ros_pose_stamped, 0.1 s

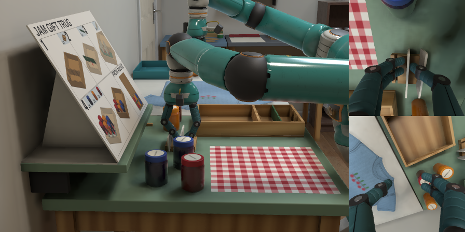R 523 -254 177, 0 0 -100, 38 93 0, 58, tips 0 -38 145, 12 37 146, -12 37 146. L 562 32 41, 0 0 -100, 100 -6 0, 8, tips 0 13 145, 12 -12 146, -12 -12 146. Base. Camera 508 1115 427, 6 -95 -29, -100 -6 -1
right_pose: {position: {x: 0.5234, y: -0.2544, z: 0.1767}, orientation: {x: 0.192, y: 0.981, z: -0.002, w: 0.001}}
right_gripper: {position: 0.0577}
right_thumb: {thumb_x: 0.0000, thumb_y: -0.0381, thumb_z: 0.1453}
right_index: {index_x: 0.0115, index_y: 0.0368, index_z: 0.1463}
right_middle: {middle_x: -0.0115, middle_y: 0.0368, middle_z: 0.1463}
left_pose: {position: {x: 0.5621, y: 0.0321, z: 0.0409}, orientation: {x: 0.727, y: 0.687, z: -0.001, w: 0.002}}
left_gripper: {position: 0.0082}
left_thumb: {thumb_x: 0.0000, thumb_y: 0.0133, thumb_z: 0.1452}
left_index: {index_x: 0.0115, index_y: -0.0117, index_z: 0.1463}
left_middle: {middle_x: -0.0115, middle_y: -0.0125, middle_z: 0.1463}
base: {forward: 0.0000, left: 0.0000, turn_left: 0.000}

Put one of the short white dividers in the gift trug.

right_pose: {position: {x: 0.5234, y: -0.2545, z: 0.1767}, orientation: {x: 0.192, y: 0.981, z: -0.002, w: 0.001}}
right_gripper: {position: 0.0582}
right_thumb: {thumb_x: 0.0000, thumb_y: -0.0384, thumb_z: 0.1454}
right_index: {index_x: 0.0115, index_y: 0.0371, index_z: 0.1463}
right_middle: {middle_x: -0.0115, middle_y: 0.0371, middle_z: 0.1463}
left_pose: {position: {x: 0.5621, y: 0.0321, z: 0.0413}, orientation: {x: 0.727, y: 0.687, z: -0.001, w: 0.002}}
left_gripper: {position: 0.0035}
left_thumb: {thumb_x: 0.0000, thumb_y: 0.0093, thumb_z: 0.1452}
left_index: {index_x: 0.0115, index_y: -0.0087, index_z: 0.1463}
left_middle: {middle_x: -0.0115, middle_y: -0.0095, middle_z: 0.1463}
base: {forward: -0.0002, left: 0.0000, turn_left: 0.000}
